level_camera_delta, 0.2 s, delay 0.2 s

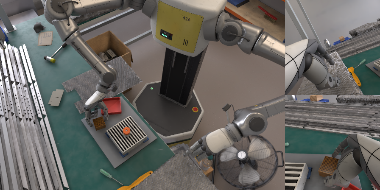R -185 989 541, 21 84 -50, -92 0 -38, 37, tips 13 14 134, 16 88 135, 7 47 80, -11 44 71. L 196 807 324, -52 85 -7, 70 47 54, 22, tips 14 -24 134, 17 -78 136, 7 -47 80, -11 -43 71. Base. Camera 1026, 2 82 58, 100 -2 0

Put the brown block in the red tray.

R500500500500500500492t501505500i500495500m500500499r500500500 L500500500500500500501t500500500i500500500m499500500r500500500 B500500500
